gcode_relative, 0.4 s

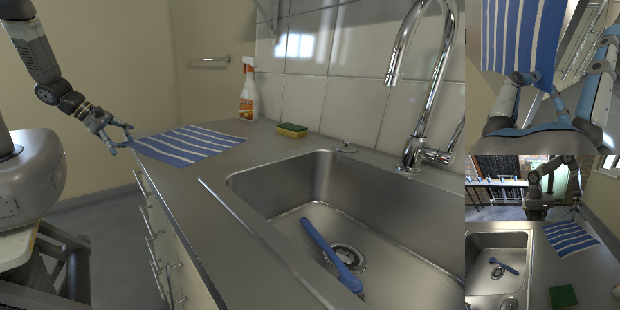R 273 320 920, 67 -22 -71, -61 37 -70, 15, tips 0 -12 123, 95 0 110, 0 16 123, -96 0 108. Camera 198 -447 1150, 49 79 -38, 85 -53 0

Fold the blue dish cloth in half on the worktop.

G91 G1 X-2.2 Y1.4 Z3.0 A0.0 B0.0 C0.0 S0.0
M100 (thumb) 0.0 7.5 0.2
M100 (middle) 0.0 -5.4 0.2
